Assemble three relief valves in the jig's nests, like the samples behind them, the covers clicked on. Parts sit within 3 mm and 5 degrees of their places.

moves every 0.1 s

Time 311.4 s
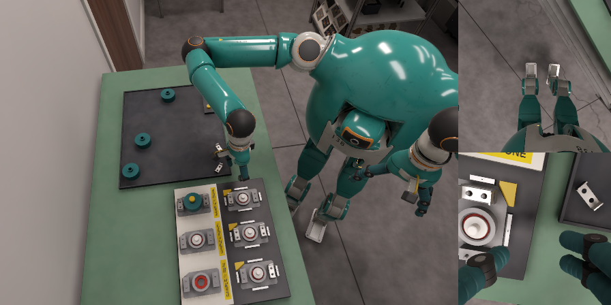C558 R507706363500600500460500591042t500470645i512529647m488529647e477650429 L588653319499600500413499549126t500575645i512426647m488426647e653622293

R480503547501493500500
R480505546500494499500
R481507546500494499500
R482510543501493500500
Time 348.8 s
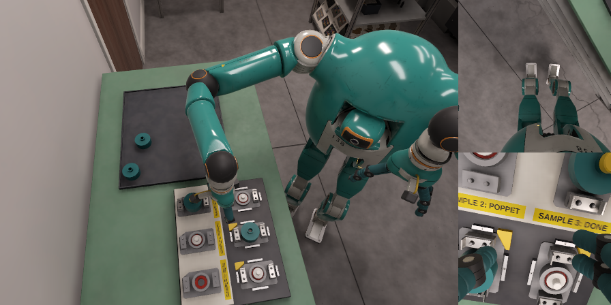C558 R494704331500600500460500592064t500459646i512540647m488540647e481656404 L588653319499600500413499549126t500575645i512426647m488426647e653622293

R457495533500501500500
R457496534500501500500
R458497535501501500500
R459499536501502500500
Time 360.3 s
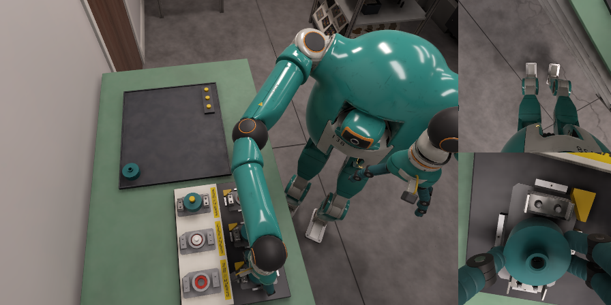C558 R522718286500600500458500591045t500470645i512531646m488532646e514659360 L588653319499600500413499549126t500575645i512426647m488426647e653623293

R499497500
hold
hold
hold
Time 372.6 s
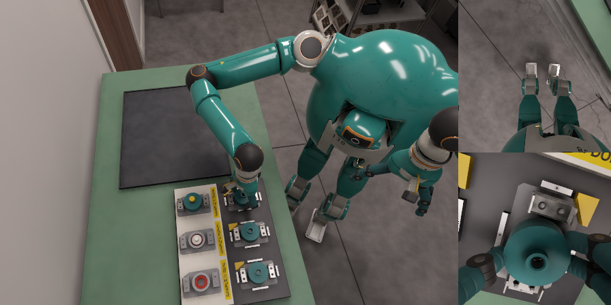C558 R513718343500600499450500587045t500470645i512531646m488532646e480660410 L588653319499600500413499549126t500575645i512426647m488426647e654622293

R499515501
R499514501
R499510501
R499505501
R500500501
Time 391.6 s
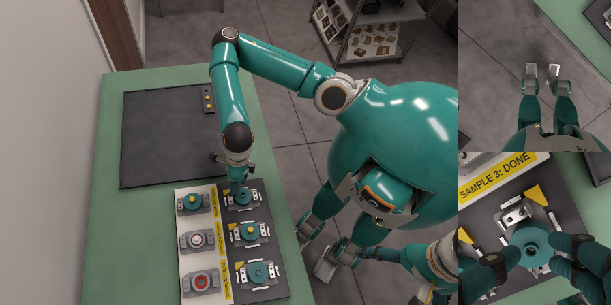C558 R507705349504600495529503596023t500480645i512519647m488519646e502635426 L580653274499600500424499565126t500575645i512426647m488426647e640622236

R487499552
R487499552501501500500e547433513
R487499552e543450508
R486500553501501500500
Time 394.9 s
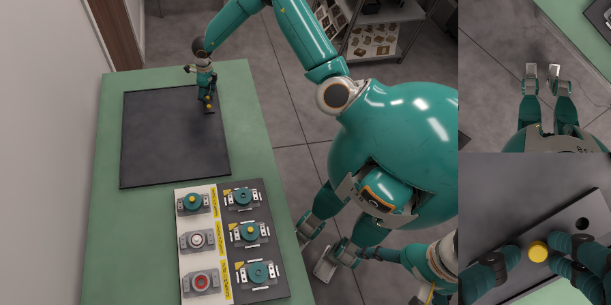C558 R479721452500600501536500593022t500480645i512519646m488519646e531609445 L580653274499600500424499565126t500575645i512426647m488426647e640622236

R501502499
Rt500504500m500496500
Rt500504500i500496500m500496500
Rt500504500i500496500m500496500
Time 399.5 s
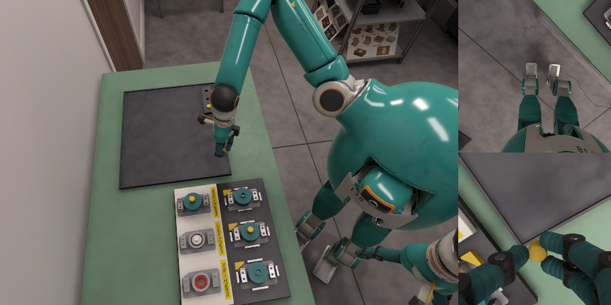C558 R498704374498600496535504594009t500487645i512512646m488513646e524603433 L580653274499600500424499565126t500575645i512426647m488426647e639622236

R520503451e462542496
R520503452
R520505454499500500500
R518505458498500501500
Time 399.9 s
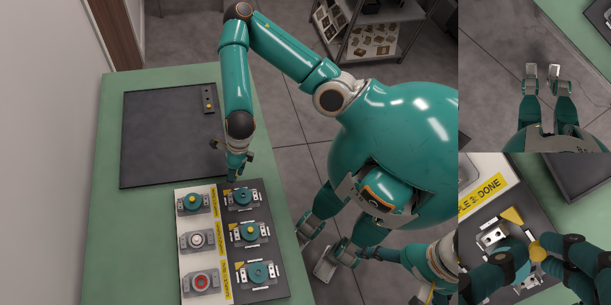C558 R507705353498600495535506594009t500487645i512512646m488513646e505629429 L580653274499600500424499565126t500575645i512426647m488426647e640622236

R515506468
R511507479
R506505489
hold
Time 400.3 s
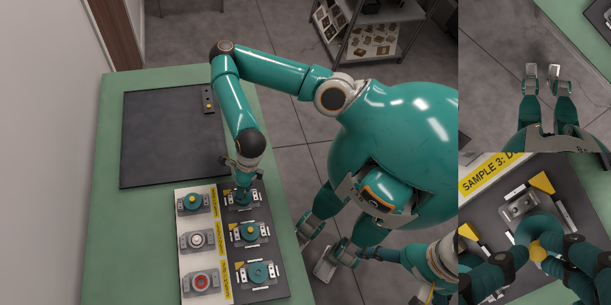C558 R512707343497600493535507594009t500487645i512512646m488513646e497647420 L580653273499600500424499565126t500575645i512426647m488426647e640622236

hold
hold
hold
hold
Re500505500
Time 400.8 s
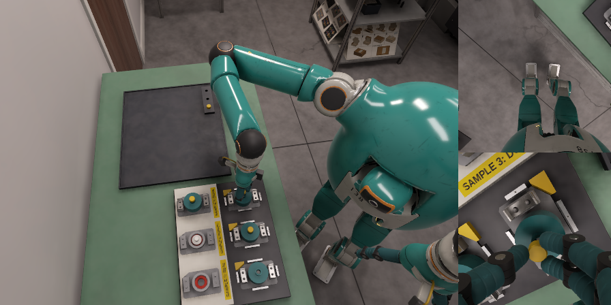C558 R512708343497600493535507594009t500487645i512512646m488513646e497647420 L580653274499600500424499565126t500575645i512426647m488426647e640622236

Re500516500
Re500526499
Re501532498
Re502535496
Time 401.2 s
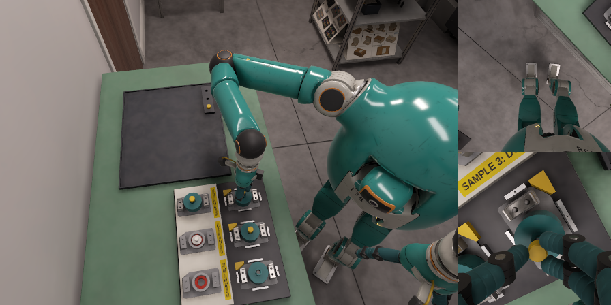C558 R512708343498600493535507594009t500487645i512512646m488513646e498657419 L580653274499600500424499565126t500575645i512426647m488426647e640622236

Re503536494
Re504538492
Re506539489
R500500500e506534489
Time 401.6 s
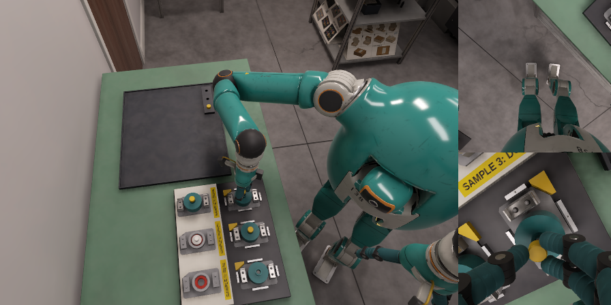C558 R512707343498600493535507594009t500487645i512512646m488513646e500673416 L580653274499600500424499565126t500575645i512426647m488426647e640622236

Re504518493
hold
hold
hold
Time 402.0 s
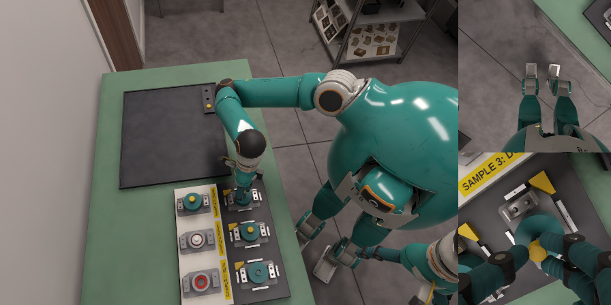C558 R512708343497600493535507594009t500487645i512512646m488513646e501678415 L580653274499600500424499565126t500575645i512426647m488426647e640622236

R500500500500501500500
hold
R501501500e499496502
R501503500500500499500e498493504
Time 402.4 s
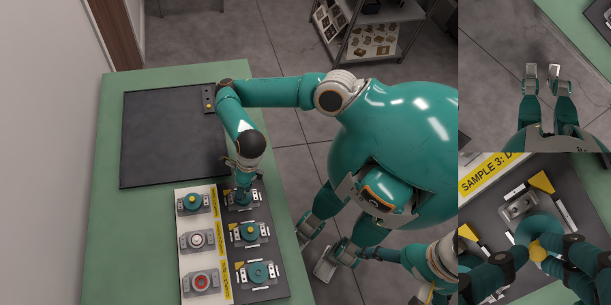C558 R512708343497600493535507593009t500487645i512512646m488513646e501677415 L580653274499600500424499565126t500575645i512426647m488426647e640622236

R501504500e498492505
R500504500e499492505
R500504500e499492505
R500505500e499493504
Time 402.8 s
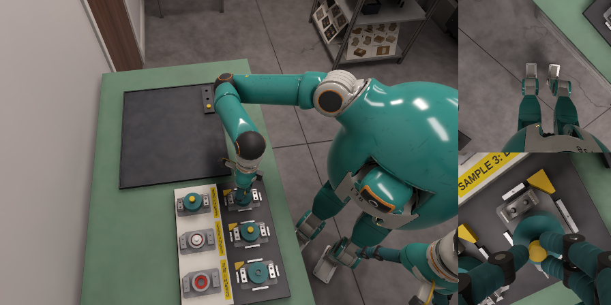C558 R512710343498600493535507593009t500487645i512512646m488513646e500674417 L580653274499600500424499565126t500575645i512426647m488426647e640622236

R500506500e499493504
R500503499e499492503
R500502500e500497502
hold
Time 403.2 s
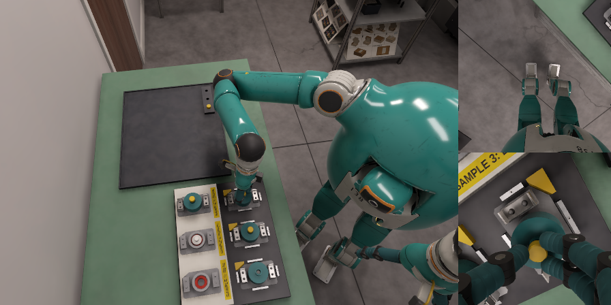C558 R512711343498600493535507593009t500487645i512512646m488513646e500671418 L580653274499600500424499565126t500575645i512426647m488426647e640622236

hold
R500501500m500499501e499496501
Rt500501500i500499500m500499500e499492502
Rt500499500i500501500m500501500e499491502
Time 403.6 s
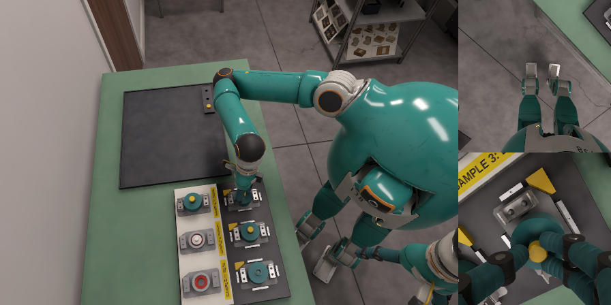C558 R512712343498600493535507593009t500487645i512512646m488513647e499670418 L580653274499600500424499565126t500575645i512426647m488426647e640622236

Rt500498500i500502500m500502499
Rt500497500i500503500m500504500e499495501
R500499500t500496500i500505500m500505500
R500493500t500495500i500505500
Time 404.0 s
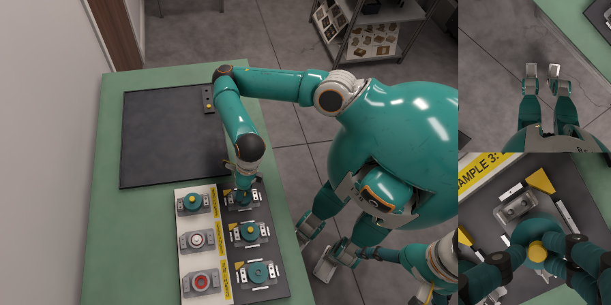C558 R512711343498600493535507593015t500484645i512515646m488516646e499667419 L580653274499600500424499565126t500575645i512426647m488426647e640622236

R499488502i500504500m500503500e498485503
R496487513
R493489525
R491493532m500501500e517476536
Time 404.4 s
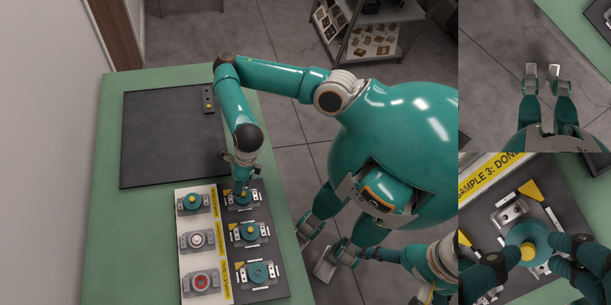C558 R511706348498600493536507593022t500480645i512519646m488519646e501658426 L580653273499600500424499565126t500575645i512426647m488426647e640622236

R490496534501500500500e520489536
R489497536e523504534
R487498541501500499500
R485500548502500499500e533517538
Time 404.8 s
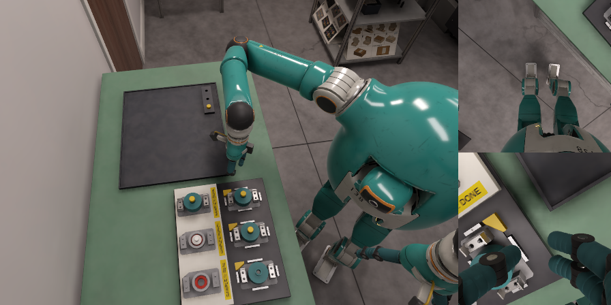C558 R505705365499600494535506593022t500480645i512519646m488519646e511659442 L580653273499600500424499565126t500575645i512426647m488426647e640622235

R485499551e536504538
R485500552502500500500e538493536
R485501551502501500500e537492532
R485502551502501499500e534494525
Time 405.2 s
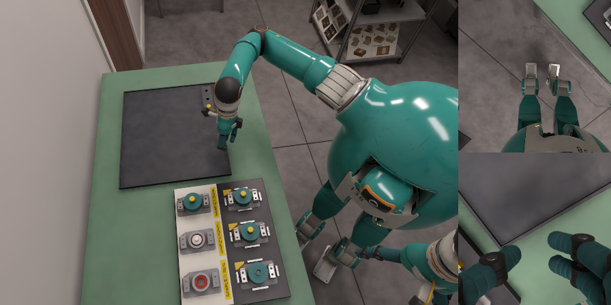C558 R498705388499600495536505593022t500480645i512519646m488519646e528659458 L580653274499600500424499565126t500575645i512426647m488426647e640622236

R484502550e532498521
R484503550502500500500
R485504550
R485505550502500500500
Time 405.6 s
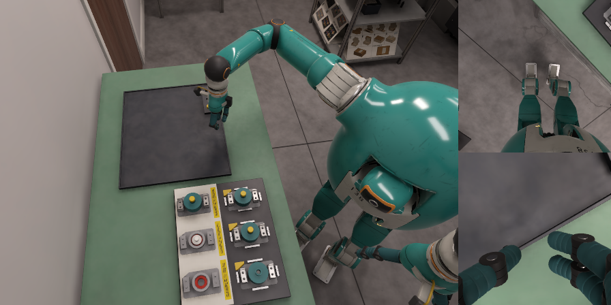C558 R491706410499600497536503593022t500480645i512519646m488519646e541661466 L580653274499600500424499565126t500575645i512426647m488426647e640622236

R485506550
R485508549501501500500
R486510545501501500500
R488512539502500500500
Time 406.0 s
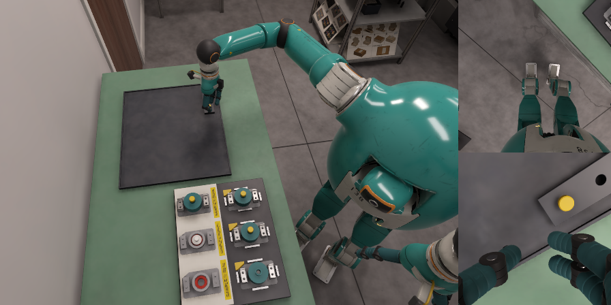C558 R484709432500600498537502593022t500480645i512519646m488519646e549662469 L580653274499600500424499565126t500575645i512426647m488426647e640622236

R491513529
R494512518501500500500
R497507508
hold
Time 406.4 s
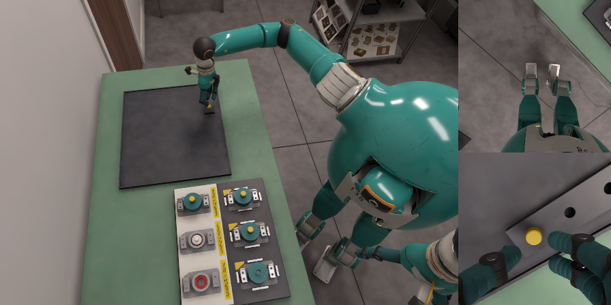C558 R481714441500600500537500593022t500480645i512519646m488519646e550663469 L580653274499600500424499565126t500575645i512426647m488426647e640622236

hold
hold
R499504498
R498509497500499499500
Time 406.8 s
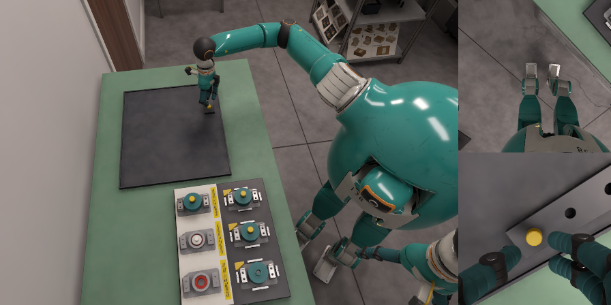C558 R481715440500600500537500593022t500480645i512519646m488519646e550663469 L580653274499600500424499565126t500575645i512426647m488426647e640622236

R498515497
R499518499
R500513500
R500507500
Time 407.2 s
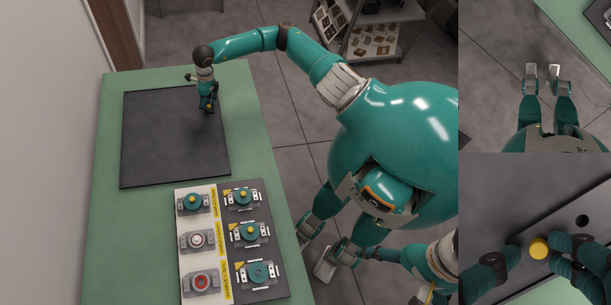C558 R481721440501600500536500593022t500480645i512519646m488519646e549665468 L580653274499600500424499565126t500575645i512426647m488426647e640622236

hold
hold
hold
R500502502t500504500i500496500m500496500
hold
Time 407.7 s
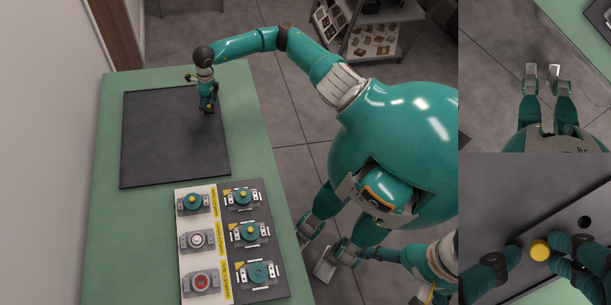C558 R481722440500600500536500593021t500481645i512519646m488519646e549665468 L580653273499600500424499565126t500575645i512426647m488426647e640622236

R501502502i500496500m500496500
R501502502501500500500t500504500i500496500m500495500
Rt500504500i500496500
Ri500496500m500496500
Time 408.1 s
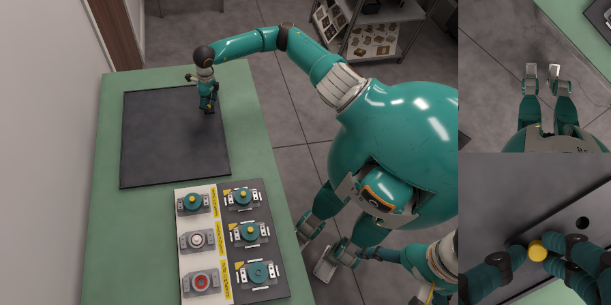C558 R481722440500600500536500593011t500485645i512514646m488514646e550665468 L580653273499600500424499565126t500575645i512426647m488426647e640622236

Ri500498500m500498500
Rt500502499m500498499
Rt500503499i500498499m500498499
hold
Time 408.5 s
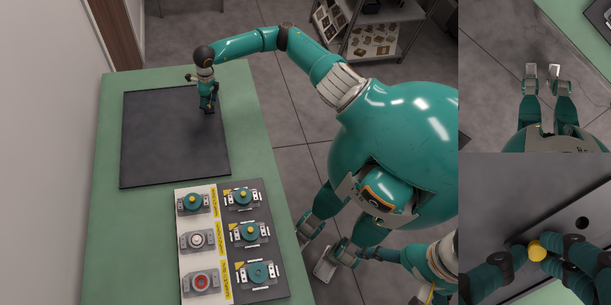C558 R481722440500600500536500593009t500486645i512512646m488512646e550665468 L580653273499600500424499565126t500575645i512426647m488426647e640622236

hold
R501501501
R501500501
R500499501
R500496500
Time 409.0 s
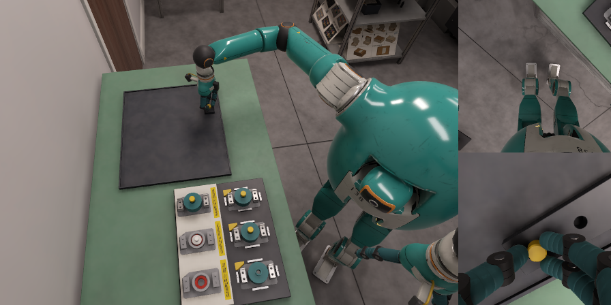C558 R481721440500600500536500593009t500486645i512512646m488512646e550665468 L580653274499600500424499565126t500575645i512426647m488426647e640622236

R500492500
R500489500
R500486500
R500485500
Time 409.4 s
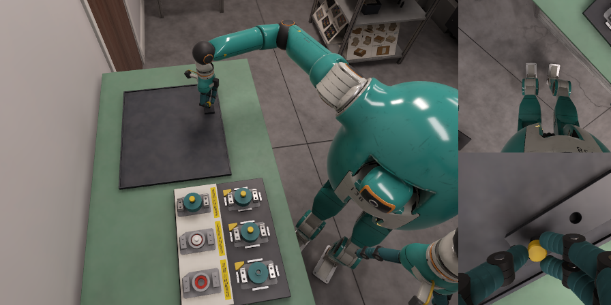C558 R481717440500600500536500593009t500486645i512512646m488512646e549663469 L580653274499600500424499565126t500575645i512426647m488426647e640622236

R500486500
R500492499
hold
R500500500
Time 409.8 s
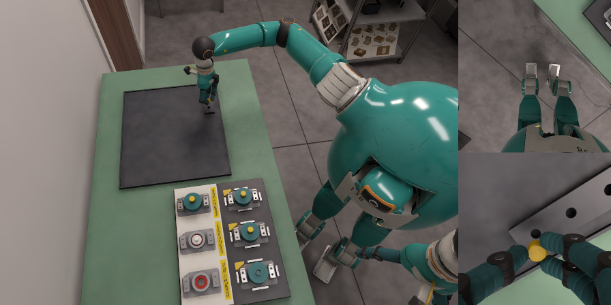C558 R481713440500600501536499593009t500486645i512512646m488512646e549662469 L580653274499600500424499565126t500575645i512426647m488426647e640622236

hold
R500497500
R500482500
R500467500
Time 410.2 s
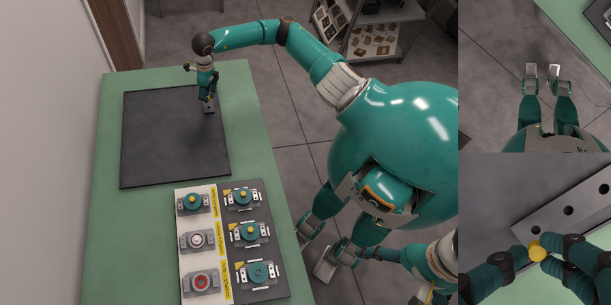C558 R481708440500600500536500593009t500486645i512512646m488512646e549660469 L580653274499600500424499565126t500575645i512426647m488426647e640622236

R501460500
R500459500
R500459500
R500462500
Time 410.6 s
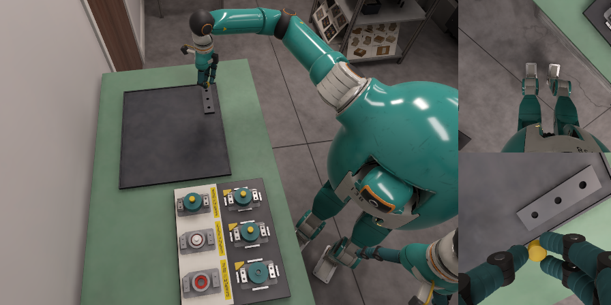C558 R481689440500600500536500593009t500486645i512512646m488512646e546654469 L580653274499600500424499565126t500575645i512426647m488426647e640622236

R500477500
hold
hold
hold
hold
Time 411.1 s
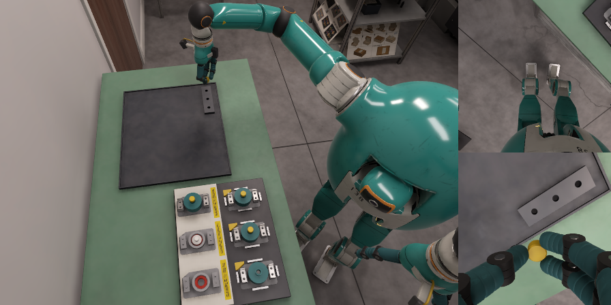C558 R481686440500600501536499593009t500486645i512512646m488512646e545651469 L580653274499600500424499565126t500575645i512426647m488426647e640622236

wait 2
R499501498
R498502494
R496504490500501500500e494504497
R494506487e490506495
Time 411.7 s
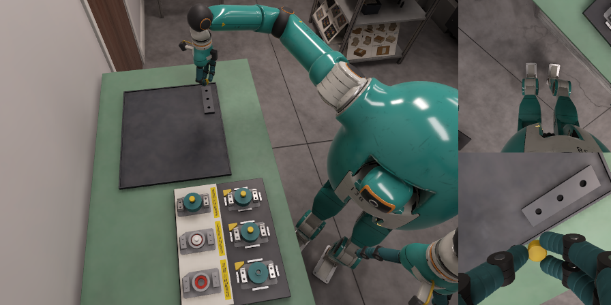C558 R480687438500600500537499593009t500486645i512512646m488512646e544652468 L580653274499600500424499565126t500575645i512426647m488426647e640622236

R492507483500501500500e488505494
R491508479e486503493
R490509475500502500500e483503491
R488508471e482503490
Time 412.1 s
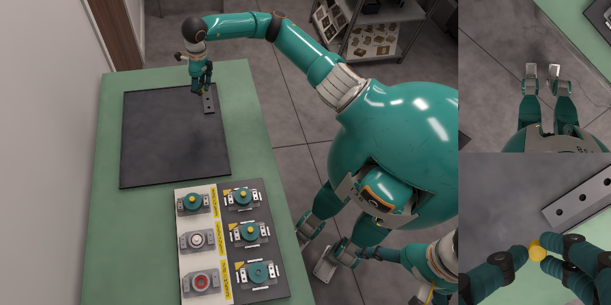C558 R476690429501600501538499592009t500486645i512512646m488512646e537654464 L580653274499600500424499565126t500575645i512426647m488426647e640622236

R488508467499502501500e480502488
R488507465499503500500e478501486
R488506463e475500483
R489504460500502500500e474497481
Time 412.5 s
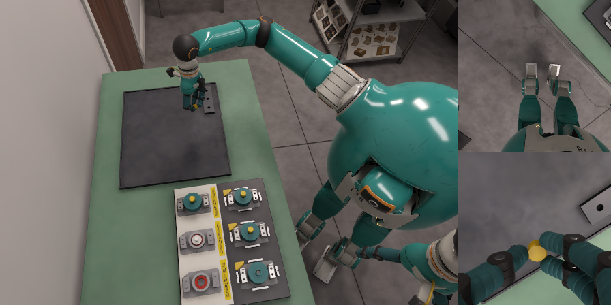C558 R471693413501600500541500591009t500486645i512512646m488512646e527654458 L580653274499600500424499565126t500575645i512426647m488426647e640622236

R490503460500503501500e475495480
R491501460e477494480
R493500461499502500500e478492479
R494500462499502500500e479491479
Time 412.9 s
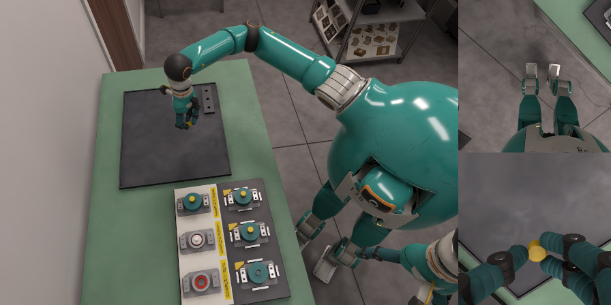C558 R467694395501600500545500590009t500486645i512512646m488512646e517650449 L580653274499600500424499565126t500575645i512426647m488426647e640622236

R496499463e481489479
R497497466499501501500e483488481
R499500470500501500500e485489481
R500498471499501500500e487488483
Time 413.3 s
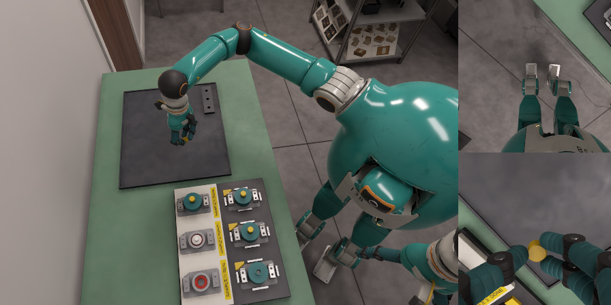C558 R466694380500600500546500589009t500486645i512512646m488512646e509645440 L580652274499600500424499565126t500575645i512426647m488426647e640622236

R501501475e489492485
R501499478e491495488
R502501481e491497488
R502500481e492500488
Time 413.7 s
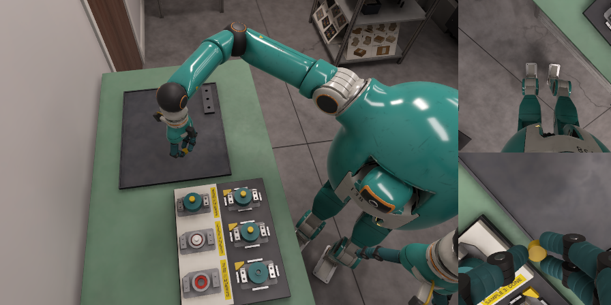C558 R467694370501600500547500588009t500486645i512512646m488512646e505642433 L580653274499600500424499565126t500575645i512426647m488426647e640622236

R502500481e492504488 Le500500500
R503501480
R505499478
R508506474
